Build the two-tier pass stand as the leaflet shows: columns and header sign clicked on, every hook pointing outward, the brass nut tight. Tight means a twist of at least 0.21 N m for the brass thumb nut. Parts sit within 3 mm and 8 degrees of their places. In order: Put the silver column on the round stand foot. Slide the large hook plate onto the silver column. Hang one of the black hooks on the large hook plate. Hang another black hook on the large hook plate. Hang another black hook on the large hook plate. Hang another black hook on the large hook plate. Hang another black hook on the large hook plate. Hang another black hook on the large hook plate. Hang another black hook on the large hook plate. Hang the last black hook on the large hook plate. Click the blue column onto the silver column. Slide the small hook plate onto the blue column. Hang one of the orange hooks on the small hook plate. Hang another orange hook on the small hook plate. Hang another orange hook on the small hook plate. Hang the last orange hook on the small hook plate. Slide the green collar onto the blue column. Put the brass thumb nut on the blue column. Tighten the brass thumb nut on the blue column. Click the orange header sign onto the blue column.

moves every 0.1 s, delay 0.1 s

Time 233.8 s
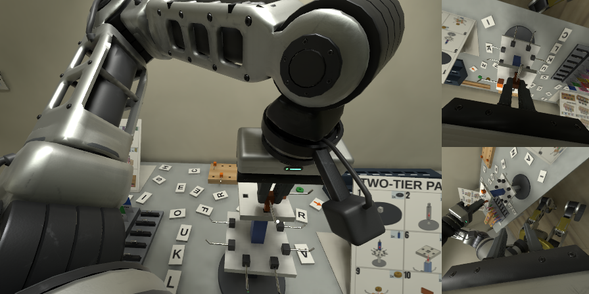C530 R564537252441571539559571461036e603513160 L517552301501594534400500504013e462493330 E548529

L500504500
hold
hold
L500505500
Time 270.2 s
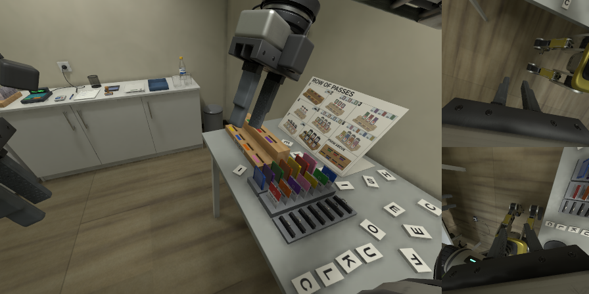C537 R507534308470592475571539559036e589503308 L439550282515598508547500412026e380504228 E475537

B441500495
B437500495
B433500495
B431501495
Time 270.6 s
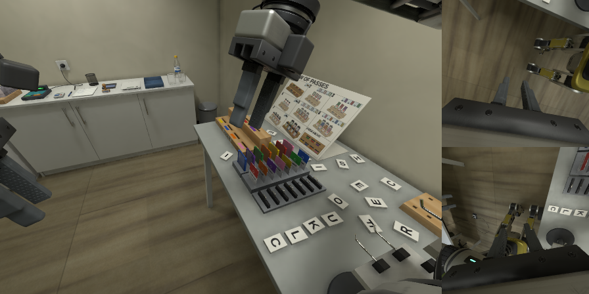C537 R507534309470592475571539559036e589504310 L439550282515598508547500412026e380504229 E475537

B431501494
B432500494
B434500495
B436500495
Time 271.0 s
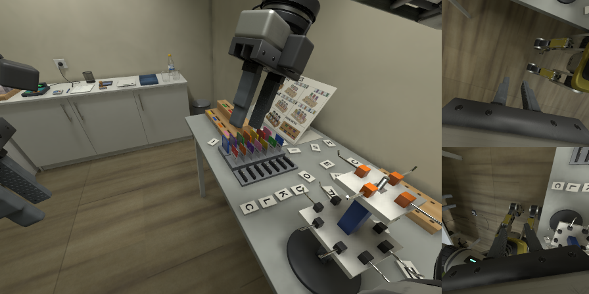C537 R507534309470592475571539559036e589504310 L439550282515598508547500412026e380504229 E475537

B441501495
B447500496
B454500497
B461500497
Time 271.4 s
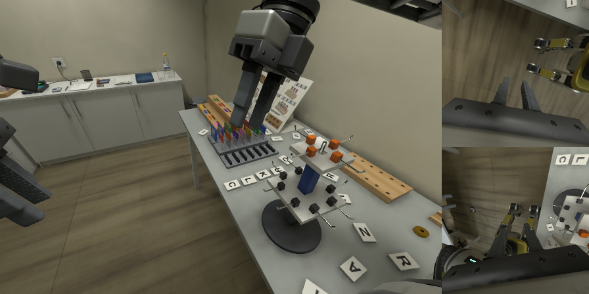C537 R507534309470592476571538559036e589504309 L439550283515598508547500412026e380504228 E475537

B469500497
B478500498
B487500499
hold
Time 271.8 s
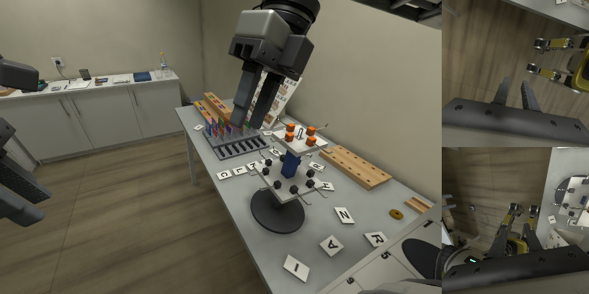C537 R507534309470592476571538559036e590504307 L439550283515598508547500412026e381504227 E475537

hold
hold
hold
hold
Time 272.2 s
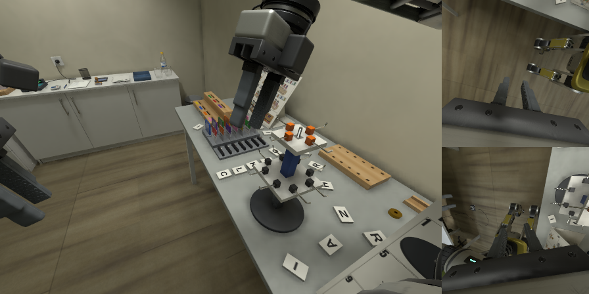C537 R507534309470592475571539559036e591504306 L439550282515598508547500412026e381504226 E475537

E495500
E474497
E442494
E411490
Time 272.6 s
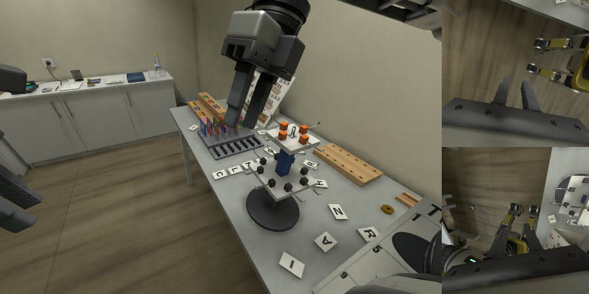C537 R502534309472592474568539562036e586504311 L436550279515598509552500414026e381505219 E472536

E395489
E399489
E423491
hold
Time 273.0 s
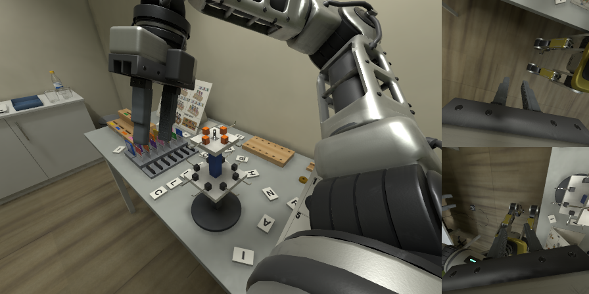C534 R469535303485592465536539585036e544505339 L420551249510598514582500443026e395506172 E448534

hold
hold
hold
hold
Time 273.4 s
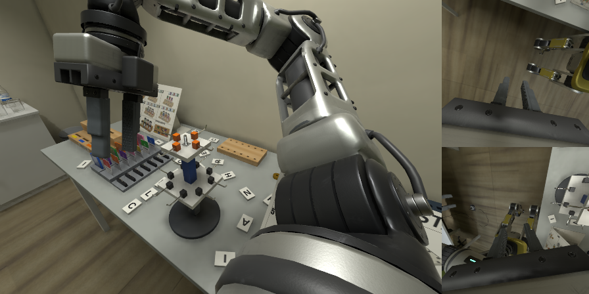C533 R461535299489592463527539588036e532505343 L418551240508598515588500452026e401506161 E442533

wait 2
R495498506497500503508
R489497514493500507500
R482495527489500512500
R477495537486501516500
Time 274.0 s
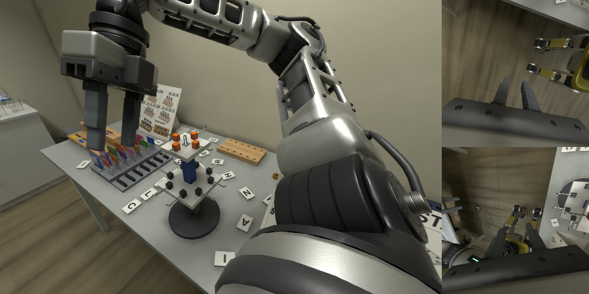C533 R458534303483588457524546585044e533507344 L418551240508598515588500452026e401506161 E442533

R476497546487502518500
R479499551491503520500
R485503553495504520500
R490507554498505519500
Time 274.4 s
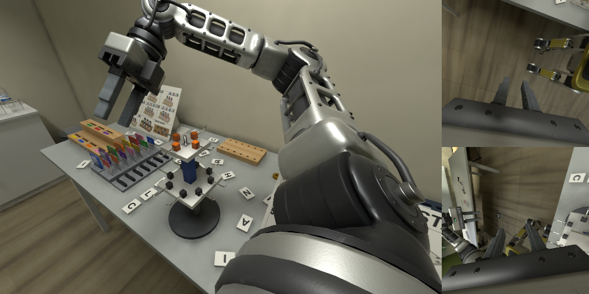C533 R448533324459572444511565575044e537517347 L418551240508598515588500452026e401506161 E442533

R495511555501505517500
R500514555503505516500e513512499
R505518553506506514500e515512498
R509521551508506512500e515512497
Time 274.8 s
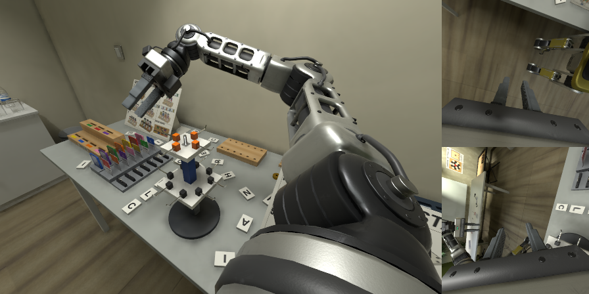C533 R446538348438559449500565576044e543524347 L418551240508598515588500452026e401506161 E442533

R514525549510505510500e514511497
R518527547511505509500
R522530544513505507500
R526532541514504504500
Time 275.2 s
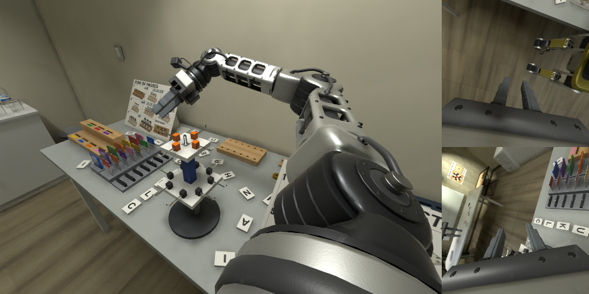C533 R453549369426556463497553585044e549529346 L418551240508598515588500452026e401506161 E442533

R529533537514503502500
R531534534514502501500
R535535531515501499500
R538536526515500497500
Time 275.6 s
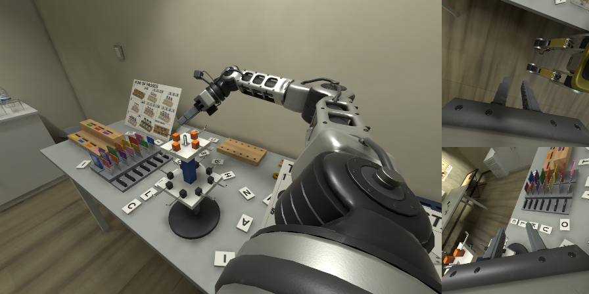C533 R466564385423560478499534594044e556533343 L418551240508598515588500452026e401506161 E442533

R540536522515498495500
R542536519515497494500
R543536515515496493500
R545536511515495491500
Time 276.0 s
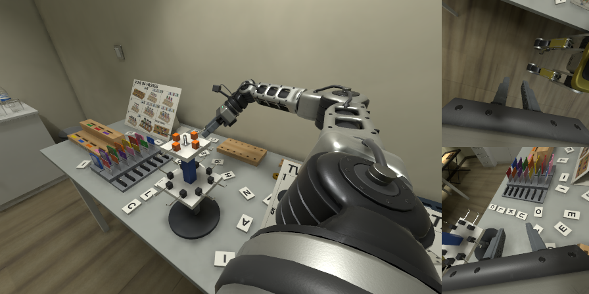C533 R484580394428569490497512599044e562536340 L418551240508598515588500452026e401506161 E442533

R547535507514493490500
R549533504513492489500e516507487
R550532500513490487500e516508488
R550530496512488487500
